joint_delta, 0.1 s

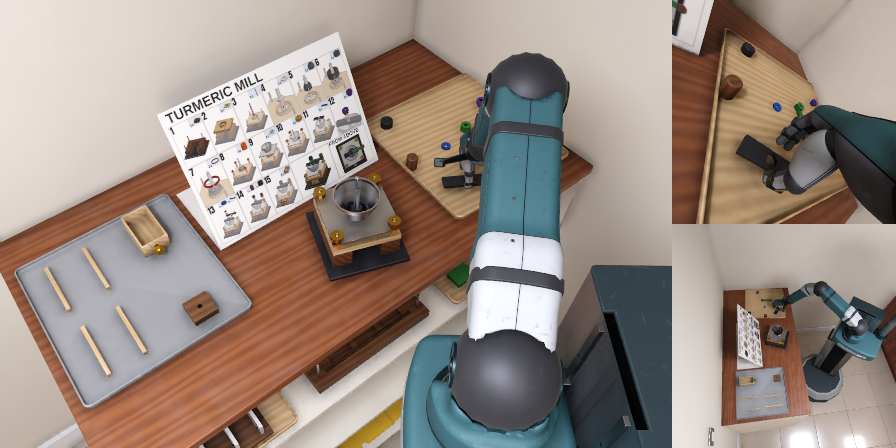R joints 99 66 84 -7 -7, -33 -645 37, -7 0 -100, -6 -100 0, 42, tips 15 19 124, 23 75 126, 7 76 125. Torso joints 861. Base. Camera 223 281 1029, 2 -62 -78, -100 -2 -1

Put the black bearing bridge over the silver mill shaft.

R501509495496499501t500499500i500500500m500500500
